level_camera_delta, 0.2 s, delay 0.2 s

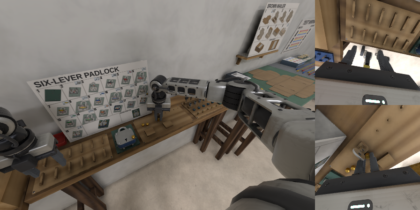R 5 463 445, 0 100 0, 100 0 -3, 14. L -345 396 164, 0 100 0, 88 0 48, 61. Base. Camera 488, 0 64 77, 100 0 0

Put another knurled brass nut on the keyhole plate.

R500489500500500500487 L500500500 B500500500
